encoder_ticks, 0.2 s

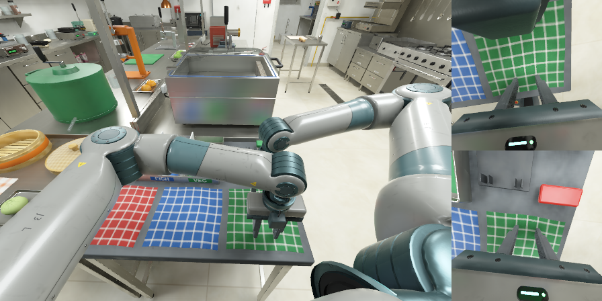R joints 98 64 -107 140 84 -81 -76, 399 -301 23, 0 0 -100, -47 -88 0, 45. L joints 87 -21 -94 106 -94 88 -81, 284 -238 24, 0 0 -100, -47 -88 0, 47. Torso joints 686. Base. Camera 131 -39 539, 68 -32 -66, -42 -91 0
3160,2781,828,3644,3004,1128,1182,45,3038,1806,978,3250,981,3046,1125,47,686,0,0,2048

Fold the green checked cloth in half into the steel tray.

3159,2778,829,3645,3004,1128,1187,45,3038,1807,978,3252,981,3047,1127,47,686,0,0,2048
